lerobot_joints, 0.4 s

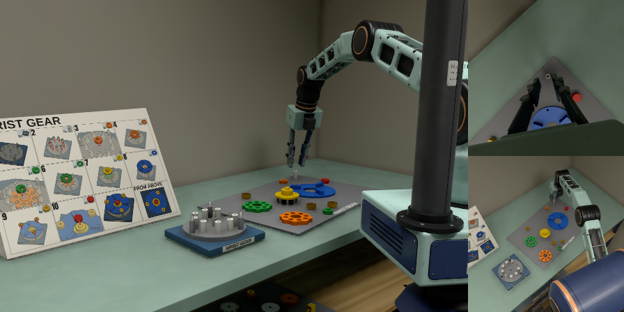R joints -5 65 6 45 -5 53 -3, 785 106 75, 29 6 -96, 21 -98 0, 30. Torso joints 381. Base. Camera -691 492 386, 97 -12 -19, -12 -99 0
{"j1.pos": -5.3, "j2.pos": 64.6, "j3.pos": 5.8, "j4.pos": 45.4, "j5.pos": -4.8, "j6.pos": 53.1, "j7.pos": -2.8, "grip.pos": 22, "t1.pos": 381.2, "forward.pos": 0.0, "left.pos": 0.0, "turn_left.pos": 0.0}

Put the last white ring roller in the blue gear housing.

{"j1.pos": -4.8, "j2.pos": 67.8, "j3.pos": 6.0, "j4.pos": 43.9, "j5.pos": -4.6, "j6.pos": 50.6, "j7.pos": -3.4, "grip.pos": 22, "t1.pos": 381.3, "forward.pos": -0.2, "left.pos": 0.0, "turn_left.pos": 0.0}
